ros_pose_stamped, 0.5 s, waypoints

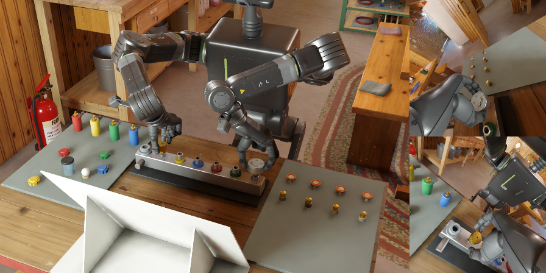R 508 -116 90, 0 -1 -100, -100 -2 0, 44, tips 15 17 124, 24 77 125, 6 76 125, -10 41 66, -21 39 60. L 510 166 100, 0 0 -100, 31 -95 0, 41, tips 15 -18 124, 24 -73 125, 6 -74 125, -10 -42 56, -22 -42 51. Base. Camera 1540 442 896, -77 -32 -56, -38 92 0
right_pose: {position: {x: 0.5081, y: -0.1158, z: 0.0898}, orientation: {x: 0.714, y: -0.700, z: 0.002, w: 0.002}}
right_gripper: {position: 0.0441}
right_thumb: {thumb_x: 0.0151, thumb_y: 0.0173, thumb_z: 0.1240}
right_index: {index_x: 0.0238, index_y: 0.0765, index_z: 0.1254}
right_middle: {middle_x: 0.0060, middle_y: 0.0763, middle_z: 0.1253}
right_ring: {ring_x: -0.0099, ring_y: 0.0407, ring_z: 0.0660}
right_little: {little_x: -0.0214, little_y: 0.0393, little_z: 0.0595}
left_pose: {position: {x: 0.5096, y: 0.1658, z: 0.0996}, orientation: {x: -0.988, y: -0.156, z: -0.002, w: 0.000}}
left_gripper: {position: 0.0407}
left_thumb: {thumb_x: 0.0149, thumb_y: -0.0180, thumb_z: 0.1242}
left_index: {index_x: 0.0236, index_y: -0.0733, index_z: 0.1251}
left_middle: {middle_x: 0.0062, middle_y: -0.0741, middle_z: 0.1251}
left_ring: {ring_x: -0.0101, ring_y: -0.0425, ring_z: 0.0559}
left_little: {little_x: -0.0218, little_y: -0.0415, little_z: 0.0512}
base: {forward: 0.0000, left: 0.0000, turn_left: 0.000}

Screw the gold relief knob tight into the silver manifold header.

right_pose: {position: {x: 0.5083, y: -0.1157, z: 0.0898}, orientation: {x: 0.714, y: -0.700, z: 0.002, w: 0.003}}
right_gripper: {position: 0.0271}
right_thumb: {thumb_x: 0.0151, thumb_y: 0.0271, thumb_z: 0.1240}
right_index: {index_x: 0.0238, index_y: 0.0662, index_z: 0.1254}
right_middle: {middle_x: 0.0060, middle_y: 0.0660, middle_z: 0.1253}
right_ring: {ring_x: -0.0100, ring_y: 0.0403, ring_z: 0.0656}
right_little: {little_x: -0.0212, little_y: 0.0393, little_z: 0.0595}
left_pose: {position: {x: 0.5093, y: 0.1661, z: 0.0995}, orientation: {x: -0.988, y: -0.156, z: -0.001, w: 0.001}}
left_gripper: {position: 0.0262}
left_thumb: {thumb_x: 0.0169, thumb_y: -0.0364, thumb_z: 0.1212}
left_index: {index_x: 0.0226, index_y: -0.0637, index_z: 0.1232}
left_middle: {middle_x: 0.0062, middle_y: -0.0645, middle_z: 0.1231}
left_ring: {ring_x: -0.0101, ring_y: -0.0431, ring_z: 0.0558}
left_little: {little_x: -0.0211, little_y: -0.0406, little_z: 0.0519}
